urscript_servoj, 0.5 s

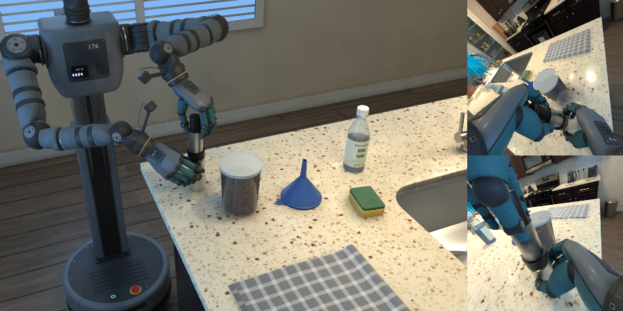R joints 50 2 -59 77 -139 42 -113, 499 207 74, -14 78 -62, 98 17 0, 38, tips 15 22 124, 21 75 125, 4 75 125, -12 70 122, -27 72 109. L joints 111 45 -100 103 69 -94 96, 502 210 188, 0 -2 -100, -77 -64 1, 29, tips 16 -24 124, 20 -68 125, 3 -69 125, -12 -61 122, -28 -63 109. Torso joints 780. Camera 1611 -147 859, -78 33 -54, 38 92 1
servoj([0.8784, 0.0400, -1.0310, 1.3490, -2.4248, 0.7389, -1.9647]) # right
rq_move(154) # right
set_thumb([0.015, 0.022, 0.124]) # right
set_index([0.021, 0.075, 0.125]) # right
set_middle([0.004, 0.075, 0.125]) # right
set_ring([-0.012, 0.070, 0.122]) # right
set_little([-0.027, 0.072, 0.109]) # right
servoj([1.9343, 0.7800, -1.7526, 1.8044, 1.1988, -1.6480, 1.6739]) # left
rq_move(177) # left
set_thumb([0.016, -0.024, 0.124]) # left
set_index([0.020, -0.068, 0.125]) # left
set_middle([0.003, -0.069, 0.125]) # left
set_ring([-0.012, -0.061, 0.122]) # left
set_little([-0.028, -0.063, 0.109]) # left
set_torso([0.780])

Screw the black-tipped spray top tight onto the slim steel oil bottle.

servoj([0.8786, 0.0403, -1.0316, 1.3448, -2.4203, 0.7353, -1.9686]) # right
rq_move(193) # right
set_thumb([0.019, 0.060, 0.109]) # right
set_index([0.021, 0.050, 0.118]) # right
set_middle([0.005, 0.060, 0.121]) # right
set_ring([-0.012, 0.063, 0.120]) # right
set_little([-0.027, 0.070, 0.109]) # right
servoj([1.8710, 1.0554, -1.6709, 1.8325, 1.4075, -1.1518, 0.6321]) # left
rq_move(217) # left
set_thumb([0.019, -0.064, 0.108]) # left
set_index([0.020, -0.043, 0.116]) # left
set_middle([0.004, -0.054, 0.120]) # left
